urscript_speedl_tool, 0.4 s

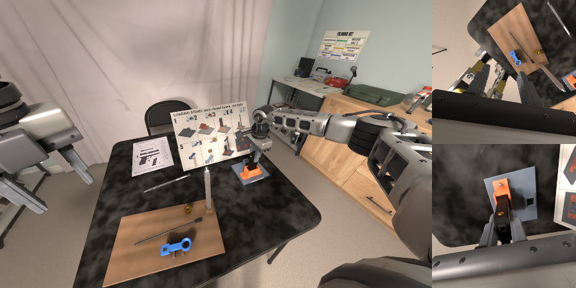R 172 444 475, 0 100 0, -39 0 92, 21. L -239 194 135, 0 100 0, 56 0 83, 50. Base. Camera 1283, 0 61 79, 100 0 0

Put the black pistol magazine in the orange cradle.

speedl(in_tool([0.000, 0.000, 0.019, -0.01, 0.00, 0.01]), a=5) # right
rq_move(255) # right
speedl(in_tool([0.000, 0.000, 0.000, 0.00, 0.00, 0.00]), a=5) # left
rq_move(139) # left
set_base([0.000, 0.000, 0.000])
